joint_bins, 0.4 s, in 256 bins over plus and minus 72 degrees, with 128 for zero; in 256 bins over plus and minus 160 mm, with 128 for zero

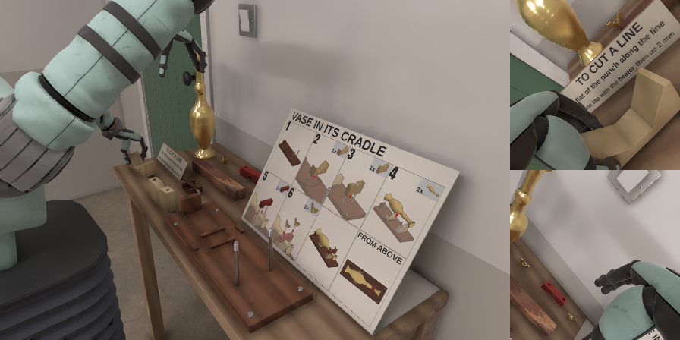R joints 136 43 -85 102 -119 100 -122, 456 29 353, 0 0 -100, 100 0 0, 81, tips 13 -10 103, 18 89 104, 3 89 105. L joints 10 72 -15 131 60 -81 78, 424 328 33, 0 0 -100, -100 -6 0, 30, tips 13 -16 104, 17 -59 105, 3 -59 105. Torso joints 205. Base. Camera 33 -767 522, 57 70 -44, 78 -63 0

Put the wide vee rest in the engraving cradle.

128 128 128 128 128 128 128 255 128 128 128 128 128 128 128 128 128 143 133 126 135 145 119 128 48 128 128 128 128 129 127 128 128 128 128 128 128 128
